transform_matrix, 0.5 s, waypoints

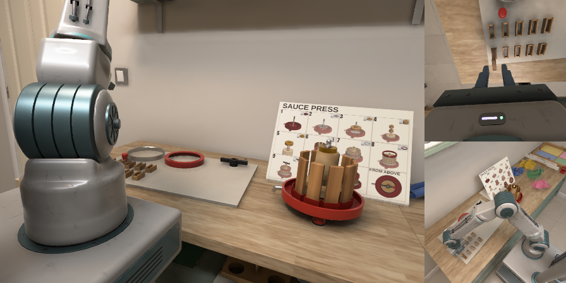R 417 370 158, 0 -1 -100, 8 -100 1, 28. Base. Camera -193 -337 344, 89 38 -24, 41 -91 4
matrix: 0.997 0.076 -0.001 0.417 0.076 -0.997 -0.008 0.370 -0.002 0.008 -1.000 0.158; gripper: 0.028
base: 0.000 0.000 0.000

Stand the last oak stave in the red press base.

matrix: 0.997 0.078 0.000 0.415 0.078 -0.997 -0.004 0.372 0.000 0.004 -1.000 0.110
